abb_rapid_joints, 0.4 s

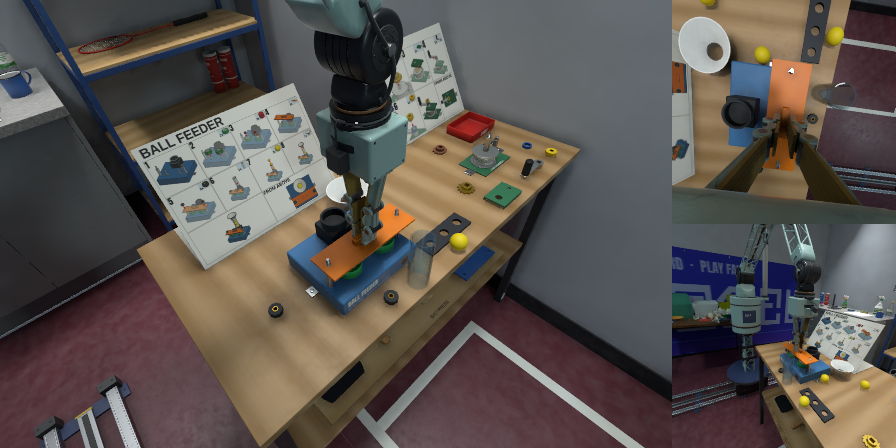R joints -5 52 96 0 33 5, 855 67 140, 0 0 -100, -1 -100 0, 13. Torso joints 255. Base. Camera 525 -275 626, 44 57 -70, 74 -67 -8
MoveAbsJ [-4.7,51.7,95.9,0.0,32.5,5.2], vmax, fine, tool0;
g_MoveTo 12.8;
Set_torso [255.1];
Set_base [0.0,0.0,0.0];

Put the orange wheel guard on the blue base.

MoveAbsJ [-4.7,51.7,95.9,0.0,32.5,5.1], vmax, fine, tool0;
g_MoveTo 26.1;
Set_base [0.0,-0.1,0.0];
